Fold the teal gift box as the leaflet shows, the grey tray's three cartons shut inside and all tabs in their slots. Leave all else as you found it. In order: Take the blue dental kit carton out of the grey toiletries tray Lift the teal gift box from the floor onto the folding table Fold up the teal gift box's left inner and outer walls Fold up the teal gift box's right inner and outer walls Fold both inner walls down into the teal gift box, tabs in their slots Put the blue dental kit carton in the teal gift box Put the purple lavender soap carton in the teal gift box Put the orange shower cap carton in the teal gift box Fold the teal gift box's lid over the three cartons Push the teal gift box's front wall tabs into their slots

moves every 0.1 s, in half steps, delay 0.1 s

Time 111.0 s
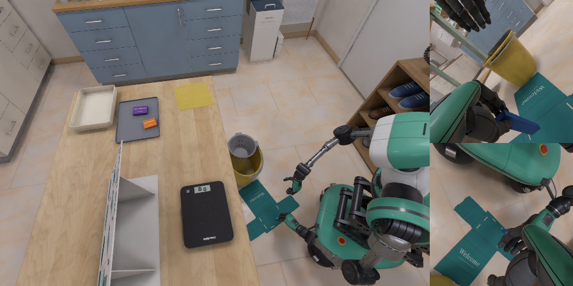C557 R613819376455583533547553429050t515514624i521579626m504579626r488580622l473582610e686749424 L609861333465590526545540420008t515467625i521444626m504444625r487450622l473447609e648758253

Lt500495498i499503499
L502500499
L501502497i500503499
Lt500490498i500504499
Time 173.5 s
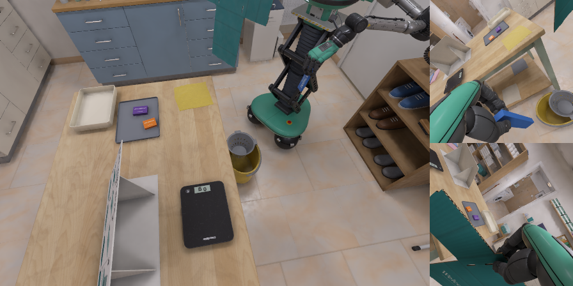C557 R533592509458591504431470434000t515537624i521549625m504549625r488549620l472548609e537601586 L602647441501600499596500529008t515466625i521443626m504444626r488450622l473448609e709608459

Lt500494498 B501495504
Rt501527488i497481490m500495497 Lt500495499i500504499m500502499 B501492506
Lt500496499i500503499 B502483513
Lt500497499 B503474521
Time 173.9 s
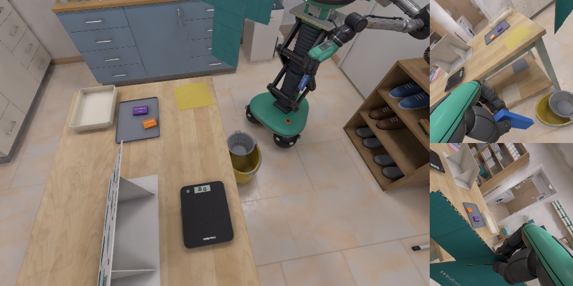C557 R533592508457590504432471433000t515537624i522549625m505550626r488550620l472548609e534601586 L603648441500600500595500530009t515467625i521443626m504443626r488450622l473448609e709608464

B504465528
Lt500497499 B506457534
Lt500494499 B507451539
Lt501492498i500504499 B508446544
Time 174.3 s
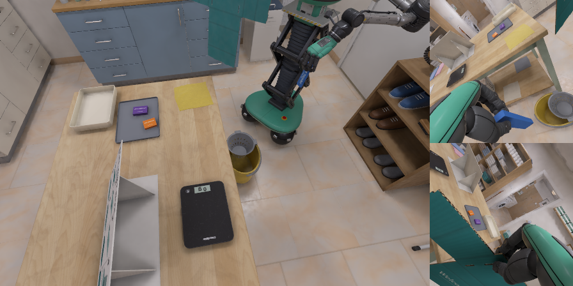C557 R526592510457590499438470427000t515537624i522549625m505550626r488550620l472548609e520601587 L602647450500600500592500539009t515468625i521443626m504444626r488450622l473448609e706608483

Lt501491498 B509441548
Lt500493498 B510437551
L496498502t500494498 B510435553
Lt500496499i500504499 B511434554
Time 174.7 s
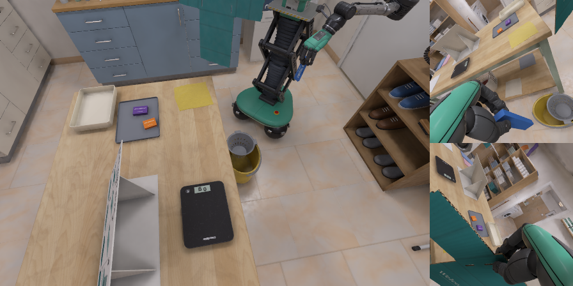C557 R516592511458590493449470419000t515537624i522549625m505550626r488550620l472548609e498601586 L600647462500600500586500552008t515466624i521443626m504443626r488450622l473448609e698608510

Li500503499 B511434553
Rt502527488 B510436551
B509440548
B508445545
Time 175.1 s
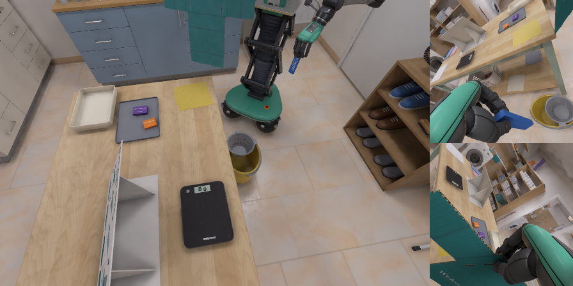C557 R505592510460591487462471412000t515537624i522549625m505550626r488550620l472548609e476601581 L596647475501600500577500564009t515467625i521443626m504443626r488450622l473448609e685608537

B507450541
B506457535
B505465528
B504473522
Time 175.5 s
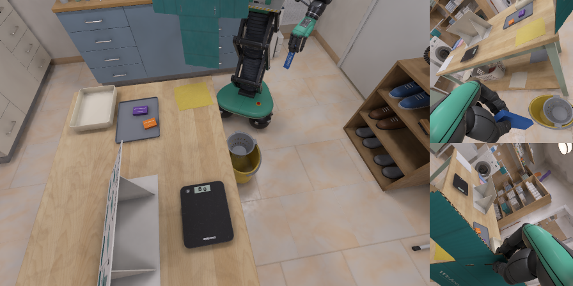C557 R496592508462591482473470408000t515537624i522549625m505550626r488550620l472548609e462601576 L591647484501600500568500573009t515467625i521443626m504443626r488450622l473448609e674608554

B502481515
B501491508
B501494505
B502488509
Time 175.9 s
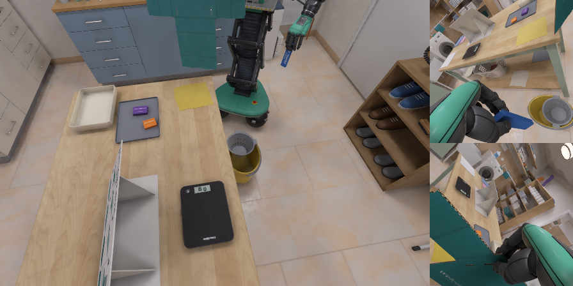C557 R495592507462591481476471407000t515537624i522549625m505550626r488550620l472548609e458601574 L590647486501600500566500575009t515467625i521443626m504443626r488450622l473448609e671608559

B504478517
Rt503527488i497481490r501496498 B506468525
B508458532
B509449538
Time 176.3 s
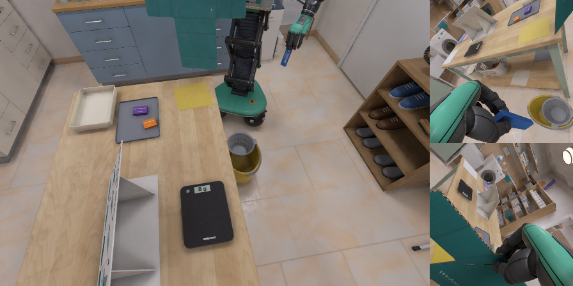C557 R492592505463590479482471406000t515537624i521549625m505550625r488550620l472548609e448601569 L588647490500600500561500579009t515467625i521443626m504443626r488450622l473448609e661608569

B511443544
B513439548
B514436550
B513434551
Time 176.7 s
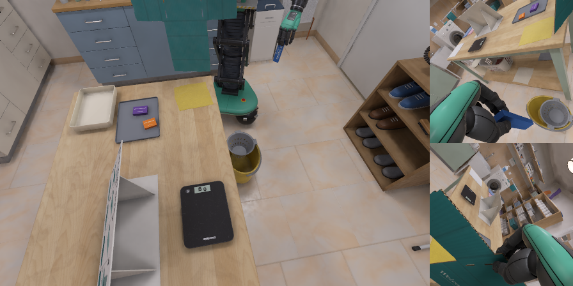C557 R482592501466590474494470405000t515537624i521549625m505549625r488549620l472548609e430601558 L579647498500600500550500586009t515467625i521443626m504443626r488450622l473448609e641608587

B513435551
B513437548
B512442545
Lt502495499 B510449540
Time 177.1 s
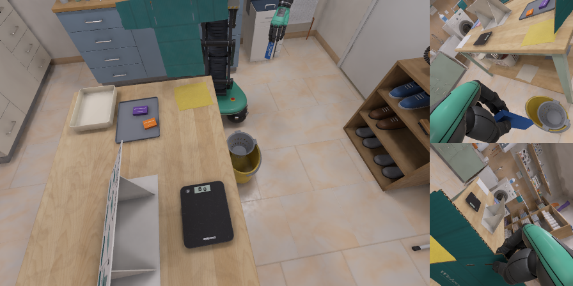C557 R471592494471591469508470405000t515537624i521549625m505549625r488549620l472548609e412601543 L568647505501600500537500593009t515467625i521443626m504443626r488450622l473448609e617608602

B508457534
B506465526
B504476518
B502487510
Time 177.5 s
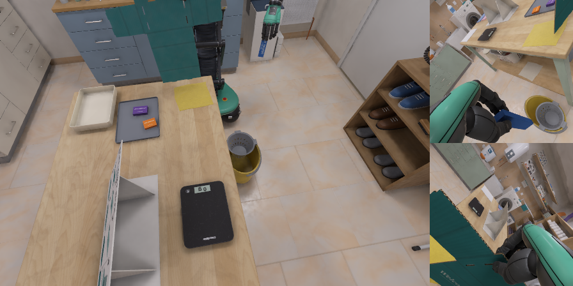C557 R465592488474591467517471406000t515537624i521549625m505549625r488549620l472548609e404601533 L561647509501600500528500596009t516467625i521443626m504444626r488450622l473448609e603608609

Lt500495499m500501500
hold
Lt500496499
Lm500502499
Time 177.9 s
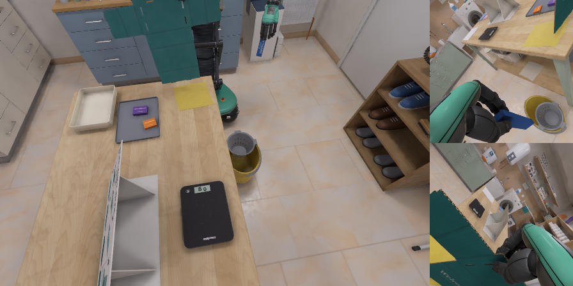C557 R466592488474590466518471406000t515537624i521549625m505549625r488549620l472548609e403601533 L561647509500600500527500596009t516467625i521443626m504443626r488450622l473448609e602608610

Lt500497499
hold
Lt500497499
Lt500496499
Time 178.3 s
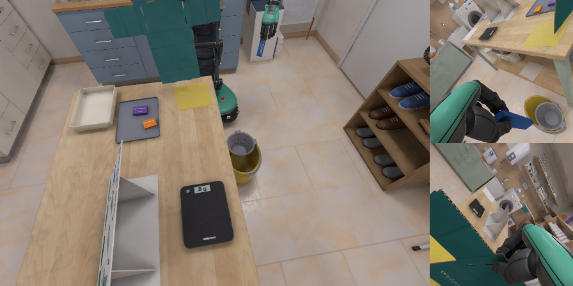C557 R465592488474591467518471406000t515537624i521549625m505549625r488549620l472548609e403601533 L560647509501600500527500596009t515467625i521443626m504443626r488450622l473448609e602608610

Lt500494499
Lt500493498
R506502494496500500500
R516506484488500502500 Lt501495499
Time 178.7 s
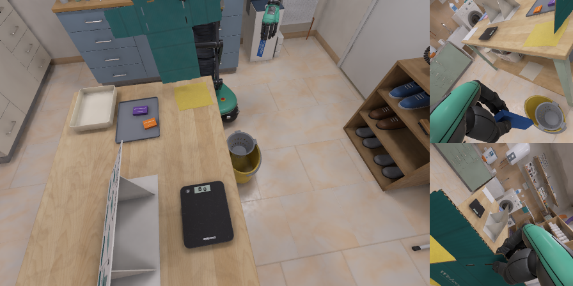C557 R466592487474590465518469407000t515537624i521549625m505549625r488549620l472548609e403601533 L560647509501600500527500596008t515467624i521443626m504443626r488450622l473448609e602608610

R530514472479498503500
R538518461472498504500 Li499504499
R539524455471498502500
R534526454471498502500 Lt500496499
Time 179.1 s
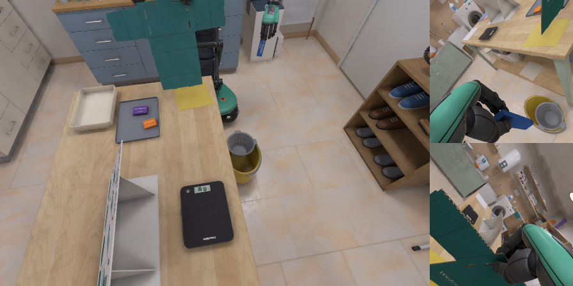C557 R473595479472582450520454413000t515537624i521549625m505549625r488549620l472548609e405603532 L561647509501600500527500596009t516467625i521443626m504443626r488450622l473448609e602608610

R526530452472498499500t504527488i498480489 Li500503499
R517532452474498498500 Lt500497499
R511534450476500497500
R508534452477500496500 Lt500497499i500502499
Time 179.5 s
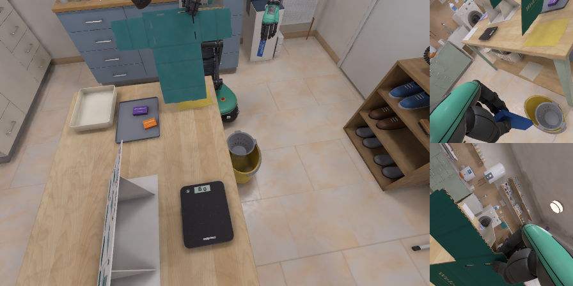C557 R478602468473572436520439423000t516537624i521549625m505549625r488549620l472548609e406608533 L560647509501600500527500596009t515468625i521443626m504443626r488450622l473448609e602608610

R507530459479498495500e496514505
R507526467485498497500e497510504 Lt500496499
R504516477489500497500e501506502 Lt500493498i500504499
R501508490495500498500 Lt501491498
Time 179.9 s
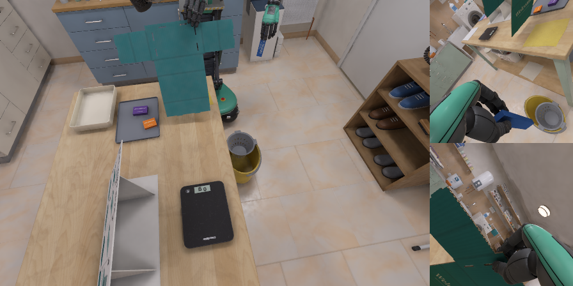C557 R479607460475565428519431430000t516537624i521549625m505549625r488549620l472548609e406610534 L560647509501600500527500596009t515467625i521443626m504444626r488450622l473448609e602608610

Lm500502499
Lt501493498i499505498
Lt500494498m500503499
Lt500495499i500504499
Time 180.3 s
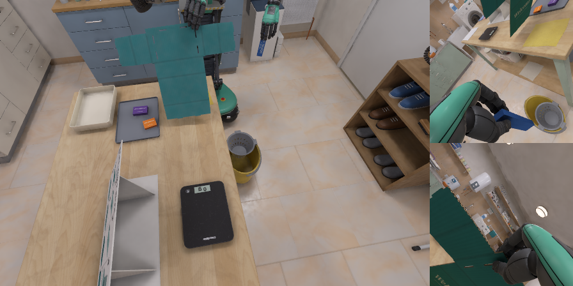C557 R479607460475564427519430431000t516537624i521549625m505549625r488549620l472548609e406611534 L560647509501600500527500596008t515466624i521443626m504443626r488450622l473448609e602608610

Lm500502499
R500498500 Lt501493498
Lt500494498
Lt500495499
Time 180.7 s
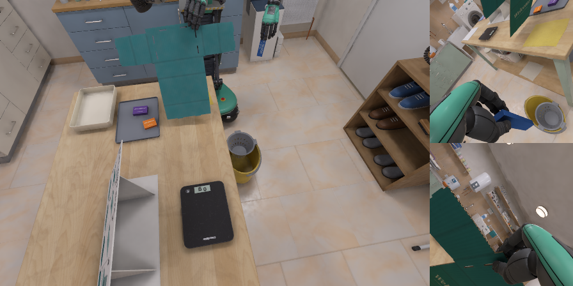C557 R479607460475564427519430431000t516537624i521549625m505549625r488549620l472548609e406611534 L560647509501600500527500596008t515466625i522443626m504443626r488450622l473448609e602608610

Lt500497499
Lt500496499
R498500501498500501500 Lt500496499i499503498
R499512503 Li499503499
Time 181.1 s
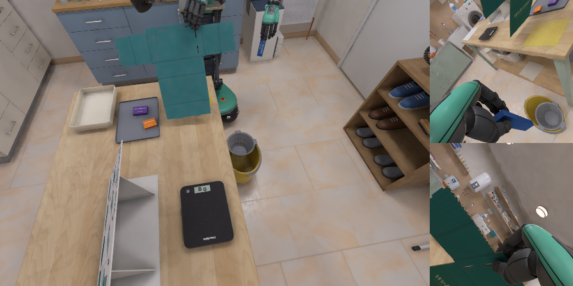C557 R479607460475564427519430432000t516537624i521549625m505549625r488549620l472548609e406611534 L560647509501600500527500596009t515467625i522444626m504443626r488450622l473448609e602608610

R498526505498500501500 Lt501495499
R500538509496500502500 Lt501491498i500504499
R501542511t503526489
R499542514496502502500 Lt501493498
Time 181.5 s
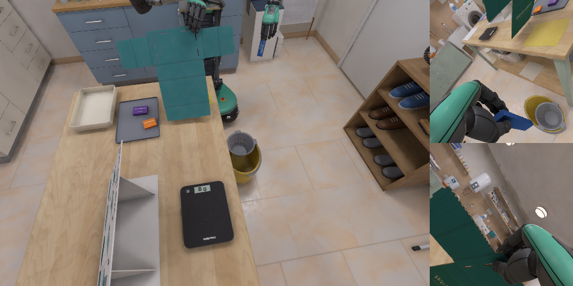C557 R479613461474562426519428433000t516537624i521549625m505549625r488549620l472548609e405614535 L560647509501600500527500596008t515466625i521443626m504443626r488450622l473448609e602608610

R496540518496502500500 Lt501495498
R496540523496500500500 Lt500496499i500504499
R496540530493500499500e487516509 Lt500496499
R493546538490500499500 Lt501493498i499504498
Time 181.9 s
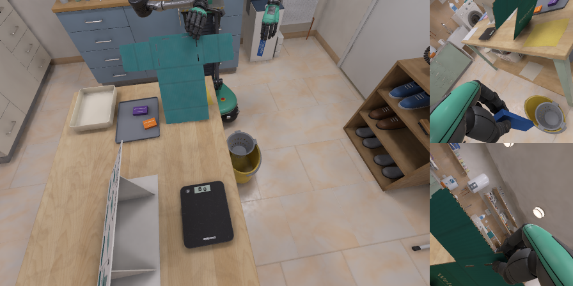C557 R478623466474559424519426436000t516537624i521549625m505549625r488549619l472548609e403619537 L561647509501600500527500596009t515467625i521443626m504443626r488450622l473448609e602608610

R493554545486500499500
R490564551482500496500 Lt501494498
R489570554477500496500 Lt501491498i500505498m500503499
R489576554477500496500e494538522 Lt501488497i500507498m500504499
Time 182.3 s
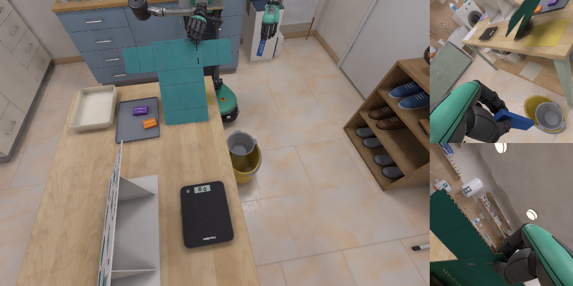C557 R477634475476551418517419444000t516537624i521549625m505549625r488548619l472548609e399627542 L561647509501600500527500596008t515466624i521443626m504443626r488450622l473448609e602608610

R490580549477502496500e502536520 Lt501486496i500508497
R492582543477502496500e510538522 Lt501488496m501504498
R494582540477500496500e515540524 Lt500491497i499507498
R494584535477500496500e521540525 Lt500492498i499506498
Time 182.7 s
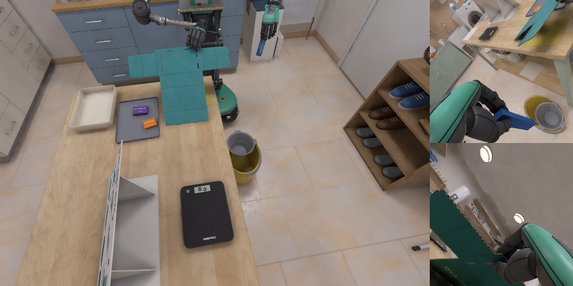C557 R475653486477535409515409461000t516537624i521549625m505549625r488548619l472548609e401634547 L561647509501600500527500596007t515466624i521443626m504443626r488450622l473448609e602608610

R495584532477500496500e526550534 Lt500492498m500503499
R498580529477500496500e528558546 Lt500492498
R498578526480500497500e532562553 Lt501492498i500505499
R498572522482500496500e534556554 Lt501493498
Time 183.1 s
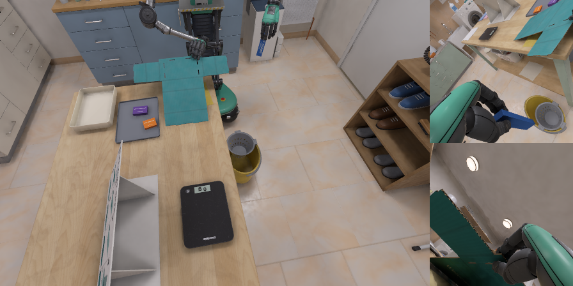C557 R474668491477522405512404475000t516537624i521549625m505549625r488548619l472548609e407646556 L560647509501600500527500596008t515466624i521443626m504443626r488450622l473448609e602608610

R498568517483500498500e541544546
R498562513485500497500 Lt500495499i500504499
R498552508487500498500t502527488m500497498r500499500 Lt500496499m500502499
R498542505492500498500e539522529 Lt500497499i500503499
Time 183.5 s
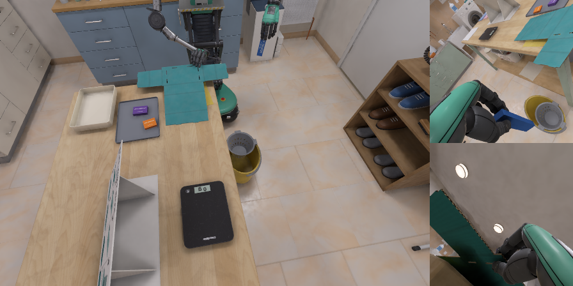C557 R474681495478510403510401487000t516537624i521549625m505549625r488548619l472548609e416653564 L560647509501600500527500596008t515467625i521443626m504443626r488450622l473448609e602608610

R497534504493500499500e535518526
R497528504495500498500e532512517 Lt500497499i500502499
R499520503495500498500e528506510
R500514500e522504506 Lt500495499i500503499
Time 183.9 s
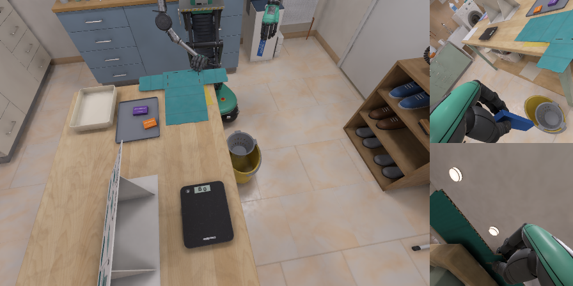C557 R474688495478505403509401493000t516537624i521549625m504549625r488548619l472548609e423656568 L560647509501600500527500596009t515468625i521443626m504444626r488450622l473448609e602608610

R500510500498500501500e515502503 Lt501492498
Re508502502 Lt501491498i500504499m500502499
hold
Lt500494498m500503499
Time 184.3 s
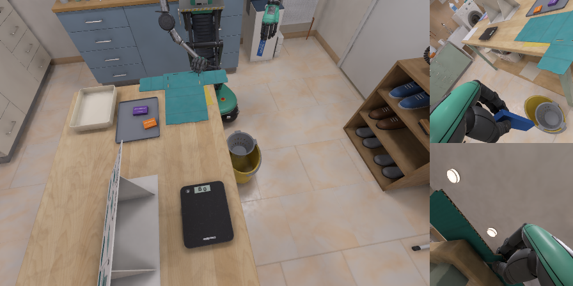C557 R474690495478503403509401495000t516537624i521549625m504549625r488548619l472548609e425656569 L561647509501600500527500596008t515466624i522443626m504443626r488450622l473448609e602608610

hold
R500500500499500498500t501520492i498484492m500498499 Lt500496499i499504499
Rt500507498i500494498m500499500 Li499503499m500502499
Rt500499500i499501500m500501500r500501500 Lt500495499
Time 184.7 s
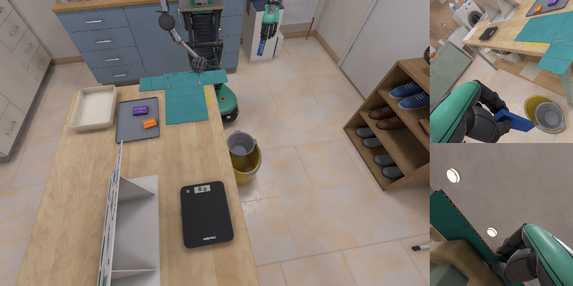C557 R474690495478503402508400495000t516536624i522549625m504549625r488548619l472548609e426656569 L560647509501600500527500596009t515467624i521443626m504444626r488450622l473448609e602608610

Ri499501500m500501500r500502500l500502500
Rt500499500i499503500m500502500r500503500l500503500 Lt500495499
Rt500498500m500503500r500503500l500504500
Rt500495500i500507500m500508500r500507501l500507500 Lt500496499
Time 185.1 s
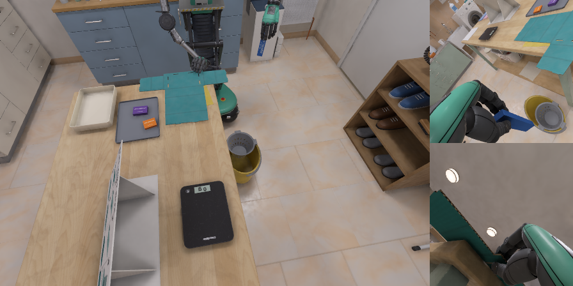C557 R474690495478503402508400495002t516534625i521552625m504551625r488550619l473550609e426656569 L560647509501600500527500596009t515467625i521443626m504443626r488450622l473448609e602608610

Rt499490500i500514501m500511500r500512501l499514501
Rt499487500i500514500m500515500r499516502l500519501
Rt499484500i500518500m500517500r499518501l499517501 Lt500496499
Rt500486499i500516499m500518500r499518501l500516500 Li500502499
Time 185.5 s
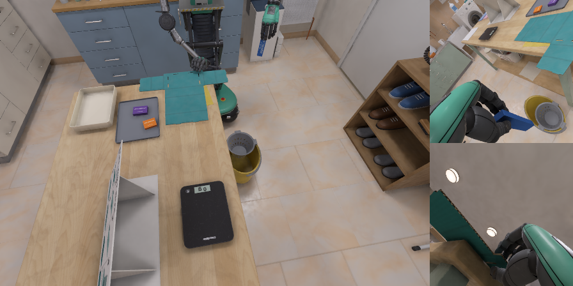C557 R474690495478503403508400495028t515523625i521566626m504565625r488565621l472567610e426656569 L560647509501600500527500596009t515467625i521443626m504444626r488450622l473448609e602608610

Rt500492500l501512499
Rt500498500i500505500r500507500l501508499
Lt500495499i500503499
Lt500494498
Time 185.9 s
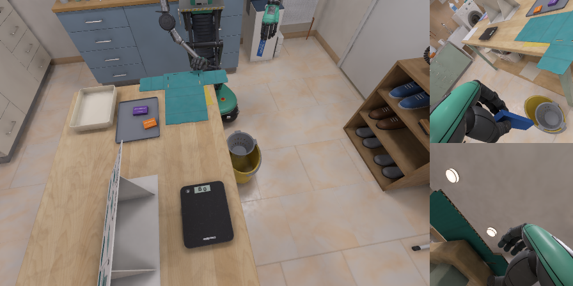C557 R474690495478503403508400495052t515513625i521580625m504580625r487580621l472582609e426656569 L560647509501600500527500596009t515467625i521443626m504444626r488450622l473448609e602608610

Lt500493498
Lt500494498
Lt501492498i500504499m501503499
R499500503 Li500505499
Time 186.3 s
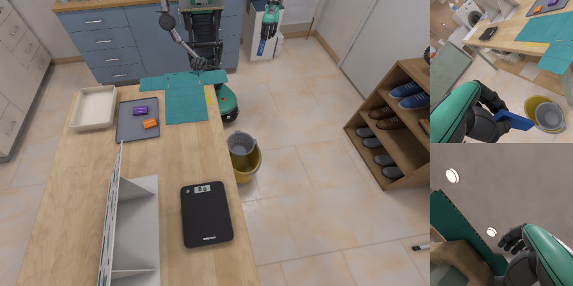C557 R474690495478503403508400495052t515513625i521580625m504581625r487581621l472582609e426656569 L560647509501600500527500596008t515466624i521443626m504443626r488450622l473448609e602608610

R501500511 Lt501491498i499506498
R503500519 Lt500492498
R507498530e486512517 Lt500493498i499505498
R509494541503500501500e478514521 Lt500494499i500504499
